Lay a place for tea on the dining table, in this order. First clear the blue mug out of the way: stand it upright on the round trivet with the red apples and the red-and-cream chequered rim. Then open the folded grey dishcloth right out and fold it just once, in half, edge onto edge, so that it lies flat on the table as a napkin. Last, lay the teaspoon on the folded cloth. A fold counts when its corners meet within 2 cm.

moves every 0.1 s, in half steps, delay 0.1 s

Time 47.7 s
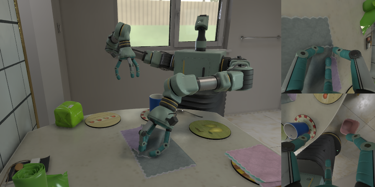C518 R486558506514597480471523593105t500439647i553530646m448530647e456524581 L506594388454579460441439447028t500522646i520490646m481490646e599546438

L505502503t500495500i497501501m504501501
L505502503t500496501
L505502503t500496500i495501500m505501500
L505502503t500495500i494501500m506502500
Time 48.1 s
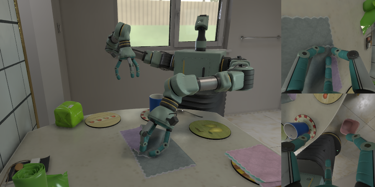C518 R486558506514597480471523593105t500439647i553530646m448530647e456524581 L506594388454579460441439448022t500518647i518492647m483492647e599546438

L505502503t500495500i494501500m506502500
L505502503t500495500i494501500m506502500
L505502503t500495500i494501500m506502500
L505504503t500495500i494501500m507502500
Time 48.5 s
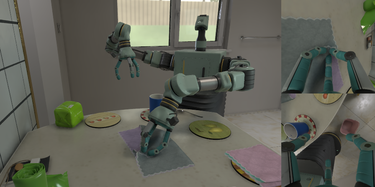C518 R486558506514597480471523593105t500439647i553530646m448530647e456524581 L506595389454579460441439448011t500512647i514494647m487495647e600546437

Lt500495500i493501499m507502499
L506504501t500494500i492502499m509502499
Lt500494499i492502499m505500498
Lt500496498i494500498m508501497
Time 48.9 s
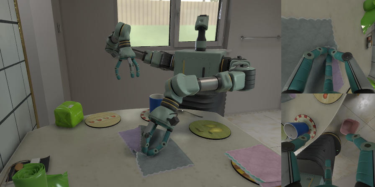C518 R486558506514597480471523593105t500439647i553530646m448530647e456524580 L507595389453579460441438448006t500509648i512496649m489497649e600546437

L504504500500500500500t500491496i488503495m513504494
Lt500488494i484506492m517507492
L503500502t500487493i483507490m519508490
L503490502
L504476505498500499500
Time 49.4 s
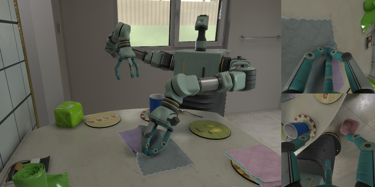C518 R486558506514597480471523593105t500439647i553530646m448530647e456524580 L507595389453579460441438448003t500508648i511497648m491498648e601546437

L508458507i484507491m512505493
L512438512497500501500
L520422521
L527412532498498503500
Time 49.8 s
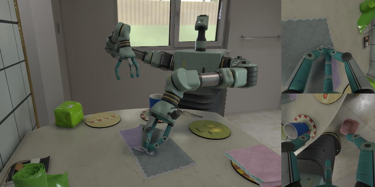C518 R486558506514597480471523593105t500439647i553530646m448530647e456524581 L508589390454578459441438448000t500508647i510495648m495498647e602543437

L536410545
L538422546499498502500
L529448533
L517472519
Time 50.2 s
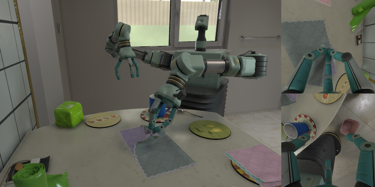C518 R486558506514597480471523593105t500439647i553530646m448530647e456524581 L512576396453577458442437449000t500507647i510495648m495498647e609534436

hold
hold
hold
hold
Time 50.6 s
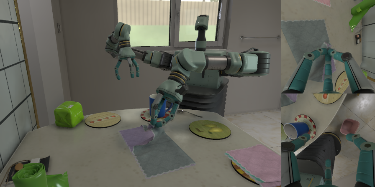C518 R486558506514597480471523593105t500439647i553530646m448530647e456524581 L514574398453578458442437448000t500507647i510495648m495498647e611532435

hold
hold
hold
hold
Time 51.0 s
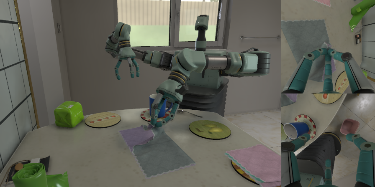C518 R486558506514597480471523593105t500439647i553530646m448530647e456524581 L514574398453578458442437448000t500507647i510495648m495498647e611531435

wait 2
L516478524
L532460547499500502500
L549450566498498503500
L557452576
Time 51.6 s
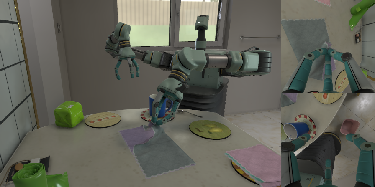C518 R486558506514597480471523593105t500439647i553530646m448530647e456524581 L515572400453577458442437449000t500507647i510495648m495498647e613530435

L561462581499498502500
L562470583
L564480584499498502500
L564490587
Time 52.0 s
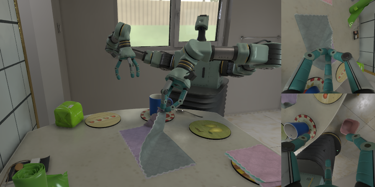C518 R486558506514597480471523593105t500439647i553530646m448530647e456524581 L524565412452576456444435449000t500507647i510495648m496498647e622524435

L564500587e545478503
L566510585500498500500
L564522584499498502500
L563532582
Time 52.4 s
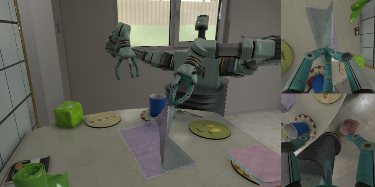C518 R486558506514597480471523593105t500439647i553530646m448530647e456525581 L533565426452575455445434449000t500507647i509495648m496498647e630520435

L559542577
L555552572499498502500
L549566566
L544574559
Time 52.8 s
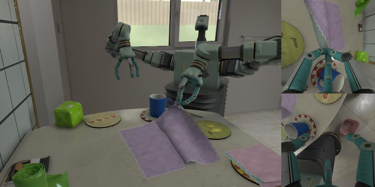C518 R486558506514597480471523593105t500439647i553530646m448530647e456525580 L543571438452575454446433449000t500507647i509495648m496498647e634520435

L534578548
L527578537500500500500
L520574526
L513566517e482538491
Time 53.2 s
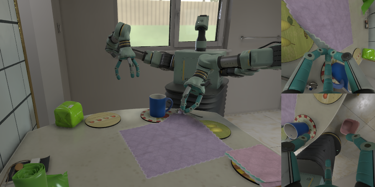C518 R486558506514597480471523593105t500439647i553530646m448530647e456525580 L548583446452574454447433448000t500507647i509495648m496498647e632526433

L508546510
L506524506
hold
hold
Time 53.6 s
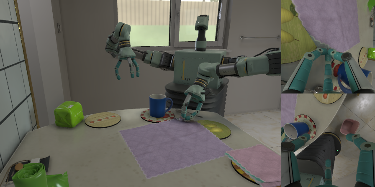C518 R486558506514597480471523593105t500439647i553530646m448530647e456524580 L550592448452574454446433449000t500507647i509495648m496498647e630530432

L502498501
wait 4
L500498500
hold
hold
hold
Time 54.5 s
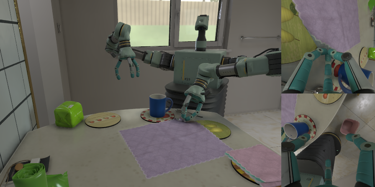C518 R486558506514597480471523593105t500439647i553530646m448530647e456524580 L550592449452574454446433449000t500507647i509495648m496498647e630531432

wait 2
Lt500491495i487507492m509505493
Lt500501498i497502496m499499497
Lt500513499i508495498m488493499
Lt500514500i511493499m484491501
Lt500514501i512493501m486492502
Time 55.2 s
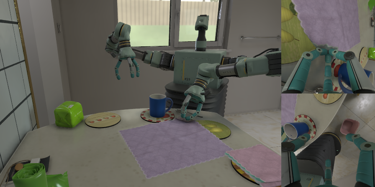C518 R486558506514597480471523593105t500439647i553530646m448530647e456524580 L550592449452574454446433449010t500514646i512493646m490494645e630531432

Lt500507500i507496501
hold
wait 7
L502494501
L500488500
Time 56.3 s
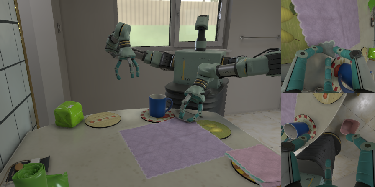C518 R486558506514597480471523593105t500439647i553530646m448530647e456524580 L550592448452574454446433449032t500524646i521488647m479488647e630531432

L501480498
L499472497
L501454498
L503432502
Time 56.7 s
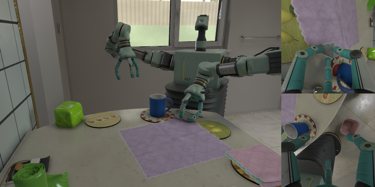C518 R486558506514597480471523593105t500439647i553530646m448530647e456524580 L549590448452574454446433448032t500524646i521488647m479488647e631529432

L504430505
L504448505
hold
hold
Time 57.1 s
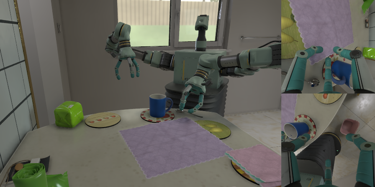C518 R486558506514597480471523593105t500439647i553530646m448530647e456524580 L550581449452574454446433449032t500524646i521488647m479488647e633524434

hold
hold
L504514505502514497500t500501500i501500500m499499500
L508530510504528493500
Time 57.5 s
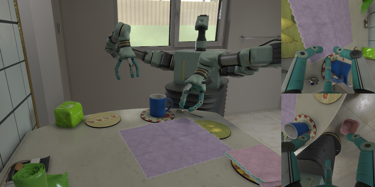C518 R486558506514597480471523593105t500439647i553530646m448530647e456524580 L550580449452574454446433449032t500524646i521488647m479488647e633523434

L510546511507538492500
L510548511507538492500e544544489
L508536510506528494500
hold
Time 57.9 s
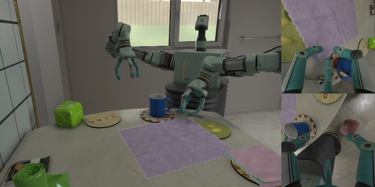C518 R486558506514597480471523593105t500439647i553530646m448530647e456524580 L550587450447578466435437458034t500525646i522488647m478487647e638529432

L502508504
hold
hold
hold
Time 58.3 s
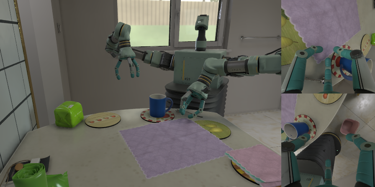C518 R486558506514597480471523593105t500439647i553530646m448530647e456524581 L551589451447579469432438460034t500525646i522488647m478487647e640530432

L503516502
L503534502
L503542502
L502534501
L502520501
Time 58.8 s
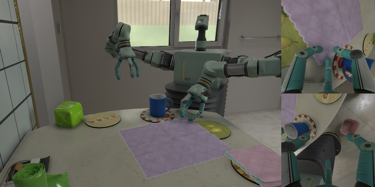C518 R486558506514597480471523593105t500439647i553530646m448530647e456524581 L551593451447579469432438460034t500525646i522488647m478487647e640533431

hold
L502504501i501498500
hold
Li502496501
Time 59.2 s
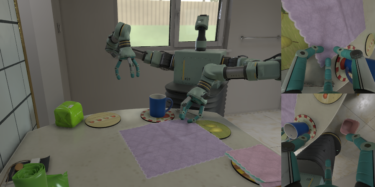C518 R486558506514597480471523593105t500439647i553530646m448530647e456524581 L551595451447579469432438460032t500525646i521490646m478488647e639535431

Lm499499500
Lt500498500i499497501m502501500
L502502501t500497499i497499499m504502498
L503504502t500497500i499499501m503501500
Lt500499500i499499501m502501500
L505502503t500496499i496501499m505502498
Lt500496501i497499502m503501501
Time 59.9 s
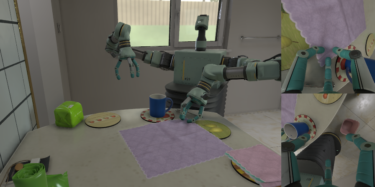C518 R486558506514597480471523593105t500439647i553530646m448530647e456524580 L551596451447579469432438460026t500522646i519491645m481490646e639536431

L505502503i498499501
L505502503t500497501i498499502m502500502
Lt500495500i496500501m503501501
L506504501t500494500i496500501m504501501
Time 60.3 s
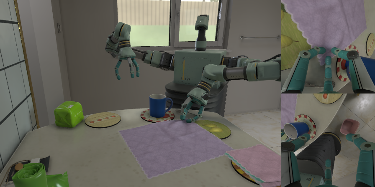C518 R486558506514597480471523593105t500439647i553530646m448530647e456524580 L551596451447579469432438460019t500518647i515493646m485492646e639536431

Lt500494500i495501500m505501500
L505504503t500494500i495501500m505501500
Lt500494500i495501500m505501500
Lt500494499i495501500m505501500
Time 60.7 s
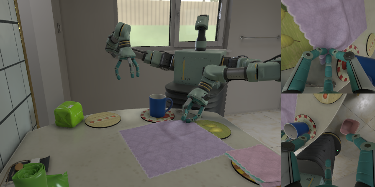C518 R486558506514597480471523593105t500439647i553530646m448530647e456524580 L552596451447579469432438460008t500512647i511495646m489495646e640536431

Lt500494499i495501500m505501500
Lt500494500i494501500m506501500
L503502502t500494499i493501499m506502499
Lt500496498i496500498m504500498
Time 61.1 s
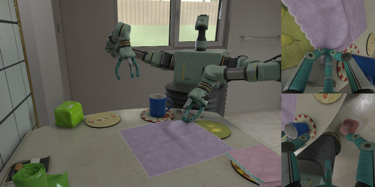C518 R486558506514597480471523593105t500439647i553530646m448530647e456524580 L552596452447579469432438460000t500507648i509498648m492497648e640536431

Lt500492495i490503495m509503495
Lt500488494i486505493m513506493
Lt500487493i484506491m516507491
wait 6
L503500499
L502494501
L500484500500504500500
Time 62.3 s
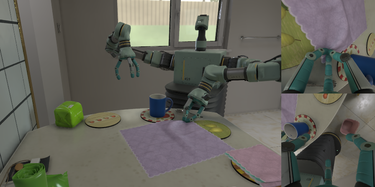C518 R486558506514597480471523593105t500439647i553530646m448530647e456524580 L552597452447579469432438460000t500506648i508499648m493498647e640536431

L498466499499508502500
L497446498498512503500t500488494
L489426496497514505500e525462508
L482418494497518505500e521456512
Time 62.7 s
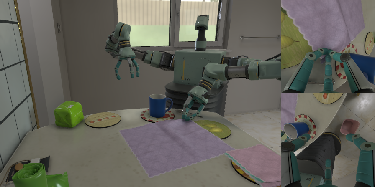C518 R486558506514597480471523593105t500439647i553530646m448530647e456524580 L552593452445578470431438462000t500505647i508498648m493497648e642534431

L484434495
L490460497
hold
hold
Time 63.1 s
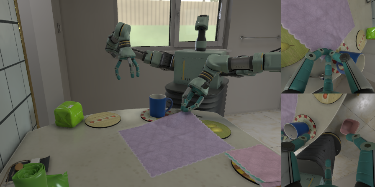C518 R486558506514597480471523593105t500439647i553530646m448530647e456524580 L549583451442577473430436469000t500504648i508498648m493497648e644528433

hold
hold
L485470498501508503500
L467444492500514504500
L448426485499520506500
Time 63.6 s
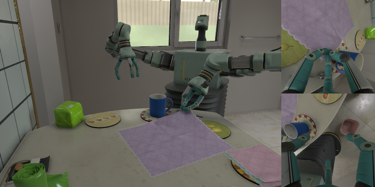C518 R486558506514597480471523593105t500439647i553530646m448530647e456524580 L549582451442577474430436469000t500504648i508497648m493497648e644528433

L434424482498522508500
L424434478498522508500
L416444478498522508500
L410460475498524508500
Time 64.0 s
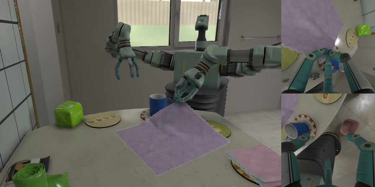C518 R486558506514597480471523593105t500439647i553530646m448530647e456524580 L539570448436575480429433478000t500505648i508497648m493497648e642525434

L406474474498524508500m515508491
L405492472498524508500
L405506472499524509500e432528497
L409524474499524509500e430544496
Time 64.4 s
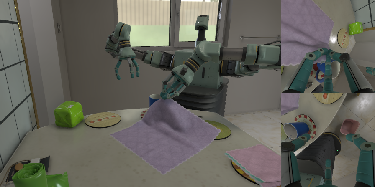C518 R486558506514597480471523593105t500439647i553530646m448530647e456524580 L524566444432572488429431488000t500505648i508497648m493496648e632526433

L413540474499524509500e435552496
L423556477499524509500
L433564479499522509500
L455552485499516506500
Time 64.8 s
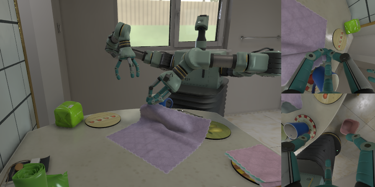C518 R486558506514597480471523593105t500439647i553530646m448530647e456524580 L509571440428569498431428497000t500505648i508497648m493496648e622533433

hold
hold
hold
hold
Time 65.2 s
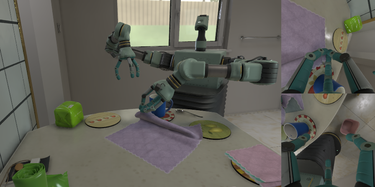C518 R486558506514597480471523593105t500439647i553530646m448530647e456524581 L503578438426568503432426502000t500505648i508497648m493496648e617539433

hold
hold
hold
hold
hold
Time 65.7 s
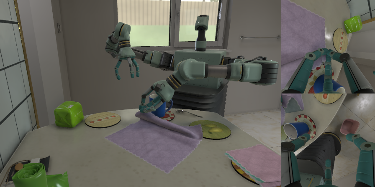C518 R486558506514597480471523593105t500439647i553530646m448530647e456524581 L503578438426568502432426502000t500505648i508497648m493496648e617539433

hold
L499498502500498500500
L479498497500484500500
L456496492500470500500
L439496489501458503500
L430494489501454503500
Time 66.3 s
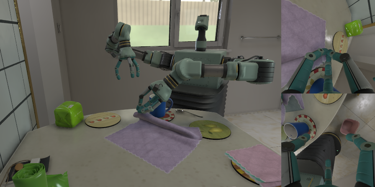C518 R486558506514597480471523593105t500439647i553530646m448530647e456524581 L499578437427568496432426496000t500505648i508497648m493496648e614538433

L427496487499452502500
L431496487499452502500
L450496491499464502500
hold
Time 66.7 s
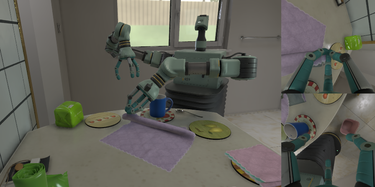C518 R486558506514597480471523593105t500439647i553530646m448530647e456524580 L488578434430567478436426479000t500505648i508497648m493496648e601536438

hold
hold
L502496501
hold
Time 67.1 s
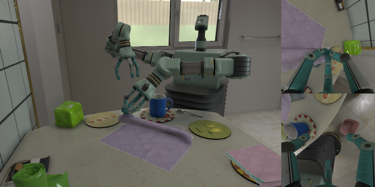C518 R486558506514597480471523593105t500439647i553530646m448530647e456524580 L486578434431567473438426475000t500505648i508497648m493496648e596535440

hold
hold
hold
hold
hold
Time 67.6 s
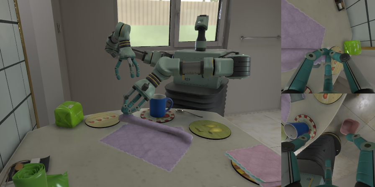C518 R486558506514597480471523593105t500439647i553530646m448530647e456524580 L485578434431567473438426475000t500505648i508497648m493496648e596535440

hold
L488496488500494500500
L474496477500486500500
L461498468500480500500
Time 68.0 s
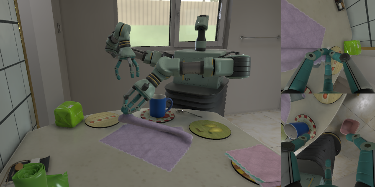C518 R486558506514597480471523593105t500439647i553530646m448530647e456524580 L485578433431567473438426475000t500504648i508497648m493496648e596535441

L454498463499478502500
L454496461499478502500
L457496463499478502500
L470496475
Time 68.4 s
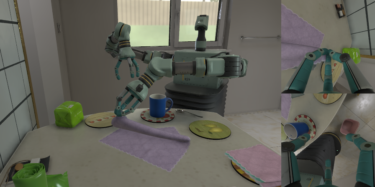C518 R486558506514597480471523593105t500439647i553530646m448530647e456524580 L478578427434567465441426468000t500504648i508497648m493496648e588536445

L485496486498490499500
hold
hold
hold
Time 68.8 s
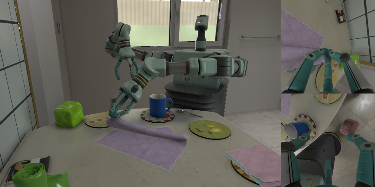C518 R486558506514597480471523593105t500439647i553530646m448530647e456524580 L474578424437567461443426465000t500504648i508497648m493496648e582536449

hold
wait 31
L503500502
L502518501
L502536501
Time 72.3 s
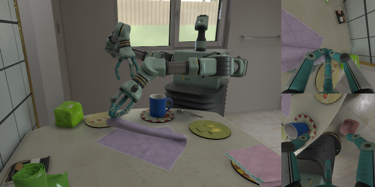C518 R486558506514597480471523593105t500439647i553530646m448530647e456524580 L474578424437567460443426465000t500504648i508497648m493496648e582536449

L502552501
L501558503
L501560503
L501556503
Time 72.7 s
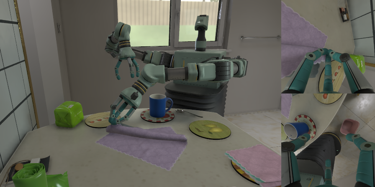C518 R486558506514597480471523593105t500439647i553530646m448530647e456524580 L474586424437567460443426465000t500504648i508497648m493496648e582540448

L502540501
hold
hold
L503500502
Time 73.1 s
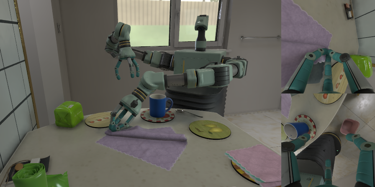C518 R486558506514597480471523593105t500439647i553530646m448530647e456524580 L473592424437567460443426465000t500504648i508497648m493496648e581545448

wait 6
L504496500
hold
hold
L503496502
hold
hold
hold
hold
Lt500495496i490504494m509505494
Lt500508498i502497497m497498497
